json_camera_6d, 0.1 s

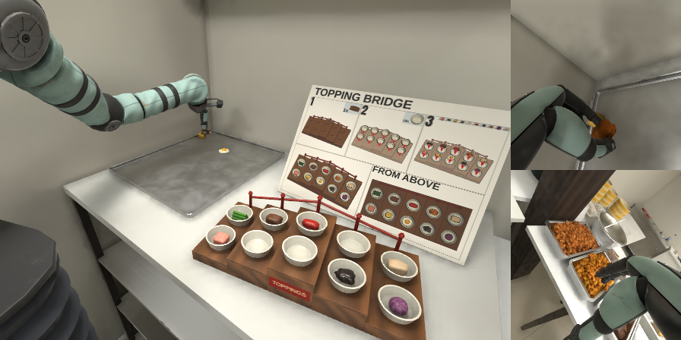R -112 175 -93, -1 88 48, 96 15 -25, 81, tips 13 -10 103, 18 89 104, 3 89 105. L -190 -151 982, -1 88 48, 11 48 -87, 12, tips 13 -22 104, 13 -55 105, 5 -37 60. Base. Camera 394, 1 -88 -48
{"right": {"position": [-0.112, 0.175, -0.093], "rotation": [0.287, -0.455, 0.843, 0.958, 0.148, -0.246], "gripper": 0.081, "thumb": [0.013, -0.010, 0.103], "index": [0.018, 0.089, 0.104], "middle": [0.003, 0.089, 0.105]}, "left": {"position": [-0.190, -0.151, 0.982], "rotation": [0.994, -0.047, 0.101, 0.111, 0.476, -0.872], "gripper": 0.012, "thumb": [0.013, -0.022, 0.104], "index": [0.013, -0.055, 0.105], "middle": [0.005, -0.037, 0.060]}, "base": [0.000, 0.000, 0.000]}

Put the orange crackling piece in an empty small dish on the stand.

{"right": {"position": [-0.112, 0.175, -0.093], "rotation": [0.287, -0.455, 0.843, 0.958, 0.148, -0.246], "gripper": 0.081, "thumb": [0.013, -0.010, 0.103], "index": [0.018, 0.089, 0.104], "middle": [0.003, 0.089, 0.105]}, "left": {"position": [-0.183, -0.158, 0.970], "rotation": [0.998, -0.025, 0.063, 0.068, 0.477, -0.876], "gripper": 0.008, "thumb": [0.013, -0.024, 0.104], "index": [0.013, -0.053, 0.105], "middle": [0.005, -0.036, 0.060]}, "base": [0.000, 0.000, 0.000]}
